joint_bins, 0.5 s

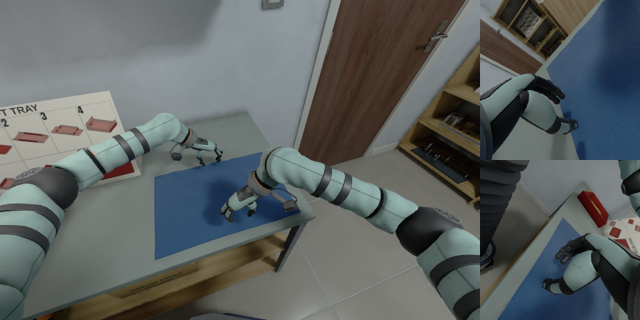R joints 68 28 -56 98 110 -84 -15, 408 55 838, -1 1 -100, -35 94 1, 40, tips 13 13 104, 18 66 105, 3 66 105. L joints 66 53 -55 74 114 -63 -21, 613 194 822, 0 -1 -100, -48 88 -1, 41, tips 13 -13 105, 18 -66 105, 3 -66 105. Torso joints 194. Base. Head 8 36. Camera 178 13 1314, 68 11 -73, 14 -99 -3

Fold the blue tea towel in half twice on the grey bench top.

122 107 118 107 120 130 103 127 128 128 128 128 128 128 128 128 128 123 119 130 114 128 129 112 128 128 128 128 128 128 128 128 128 128 128 128 128 128 128 128
